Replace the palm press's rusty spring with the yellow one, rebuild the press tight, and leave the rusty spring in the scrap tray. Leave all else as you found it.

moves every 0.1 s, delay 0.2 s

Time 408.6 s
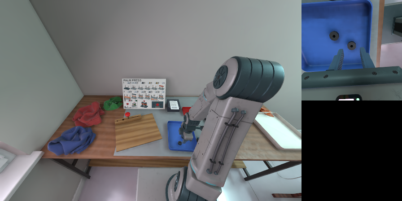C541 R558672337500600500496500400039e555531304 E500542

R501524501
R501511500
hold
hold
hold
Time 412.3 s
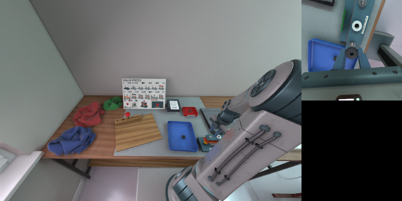C541 R602647335500600500530500405027e565527284 E500542

R499511499
R500509499
R500506500
R499504500
hold
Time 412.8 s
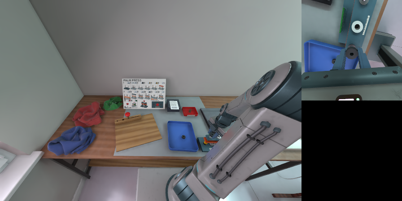C541 R602653335500600500530500405027e568528287 E500542

hold
hold
R501500500
hold
hold
hold
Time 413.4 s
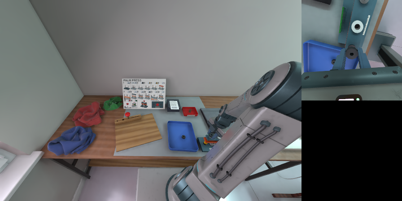C541 R602654335500600500530500405027e569529287 E500542

R500501500
R500502500
R500503500
R500503500
R500503500
R500503500
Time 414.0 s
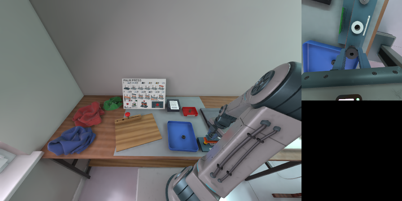C541 R602655335500600500530500405027e569529288 E500542

R500502500
hold
hold
R500501500500506500500
R500501500500513500500
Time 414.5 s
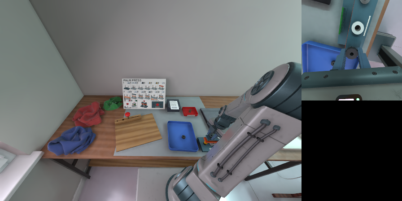C541 R602656335500600500530500405027e570529289 E500542

R500501499500521500500
R500501499500528500500
R500501499500539500500
R500501500500549500500
R500501499500554500500
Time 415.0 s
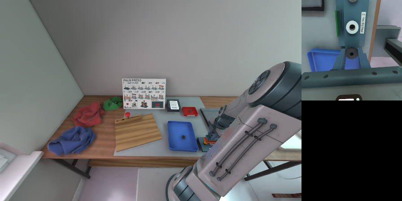C541 R602656335500600500504500400027e569529289 E500542

R500501499500555500500
R500501499500555500500
R500501499500555500500
R500501499500555500500
R500501499500555500500
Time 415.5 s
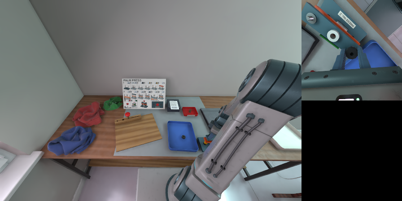C541 R602656335500600500424500435027e565529293 E500542

R500501499500556500500
R499501499500556500500
R499501499500555500500
R499501499500555500500
R499501499500555500500
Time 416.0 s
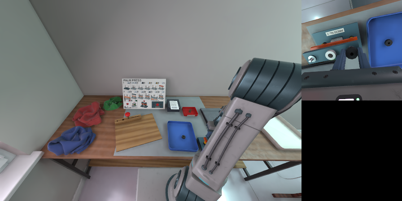C541 R602656335500600500403500525027e561530297 E500542

R499501499500555500500
R499501499500555500500e488503511
R499501499500555500500
R499501499500555500500
R499501499500555500500
